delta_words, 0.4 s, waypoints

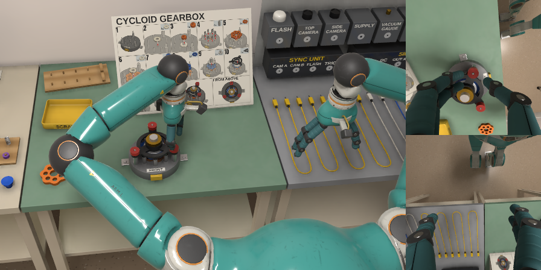R 332 876 815, 0 100 0, -99 0 -13, 126, tips 0 -75 146, 12 74 147, -12 74 147. L -42 958 909, 0 100 3, -11 3 -99, 34, tips 0 26 146, 12 -25 147, -12 -25 147. Base. Camera 1081, 3 72 69, 100 -4 0

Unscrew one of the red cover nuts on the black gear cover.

R right 0 L down 32 cw 27 open 1t500500500i500500500m500500500
